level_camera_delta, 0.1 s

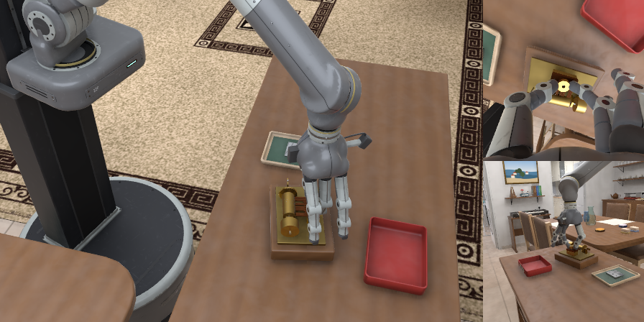R 153 804 726, 0 100 0, 22 0 -97, 18, tips 0 -21 176, 30 95 176, 0 20 178, -30 95 176. Camera 898, 0 69 72, 100 0 0

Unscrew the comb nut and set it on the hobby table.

R500500501500483500486t500511496i500500500m500480492r500500500
